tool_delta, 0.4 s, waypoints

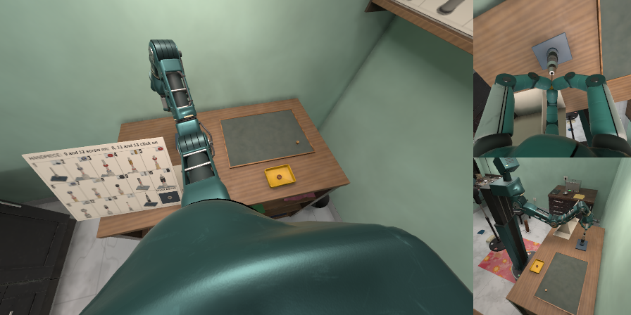R -252 450 515, -1 100 5, 79 4 -61, 4, tips 0 -11 135, 8 5 135, -9 5 135. Base. Camera 1494, 0 86 52, 100 0 0

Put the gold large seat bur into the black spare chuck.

R499500507497494500496t500510492i487491489m514491488 B500500500
